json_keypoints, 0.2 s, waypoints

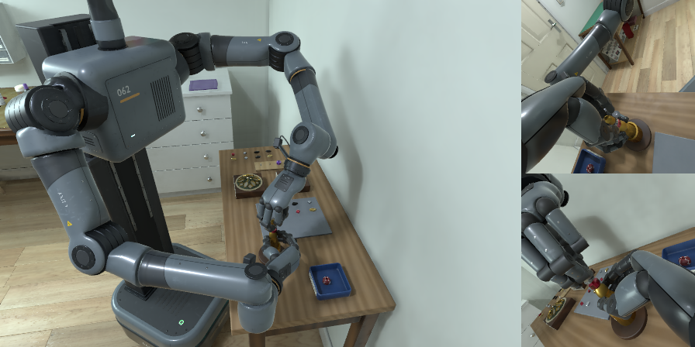R 499 -23 837, -67 70 -26, 72 69 0, 16, tips 17 29 123, 25 61 124, 6 63 124, -14 43 56. L 493 -18 900, -1 0 -100, 23 97 0, 22, tips 17 -27 123, 25 -66 124, 6 -66 125, -13 -40 67. Base. Camera 709 -512 1441, -37 72 -59, 89 45 0
{"right": {"points": [579.2, -107.2, 868.7, 486.2, -35.7, 837.5, 512.4, -10.8, 837.4], "thumb": [16.7, 29.3, 123.5], "index": [24.8, 60.9, 124.2], "middle": [5.6, 63.1, 124.1], "ring": [-13.6, 43.1, 56.3]}, "left": {"points": [494.2, -18.9, 1020.4, 498.0, 2.0, 900.5, 488.4, -38.9, 900.4], "thumb": [17.0, -27.4, 123.3], "index": [25.2, -65.9, 124.2], "middle": [5.6, -65.8, 124.7], "ring": [-13.1, -40.4, 66.8]}, "base": [0.0, 0.0, 0.000]}

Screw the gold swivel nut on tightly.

{"right": {"points": [579.6, -107.5, 868.3, 491.8, -31.2, 837.0, 507.5, -16.2, 836.9], "thumb": [18.9, 61.3, 110.5], "index": [23.8, 45.6, 118.4], "middle": [5.6, 45.2, 116.0], "ring": [-13.5, 43.2, 56.4]}, "left": {"points": [494.0, -19.1, 1020.1, 498.5, -0.1, 900.0, 489.5, -38.9, 900.1], "thumb": [17.0, -29.4, 123.3], "index": [25.3, -64.9, 124.2], "middle": [5.6, -62.8, 124.7], "ring": [-13.3, -40.4, 66.9]}}
